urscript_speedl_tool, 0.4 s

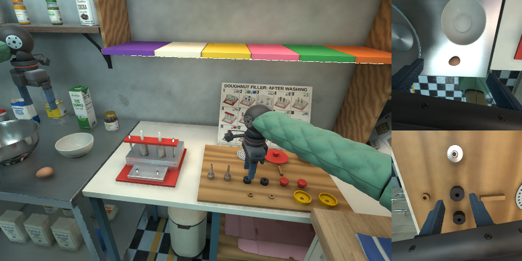R 195 486 574, 0 100 0, -3 0 100, 44. L -555 280 690, 0 100 0, 95 0 -32, 110. Base. Camera 551, 0 49 87, 100 -1 0

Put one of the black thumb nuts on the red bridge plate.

speedl(in_tool([0.000, -0.001, 0.002, 0.00, 0.00, 0.00]), a=5) # right
rq_move(154) # right
speedl(in_tool([0.000, 0.000, 0.000, 0.00, 0.00, 0.00]), a=5) # left
rq_move(0) # left
set_base([0.000, 0.000, 0.000])
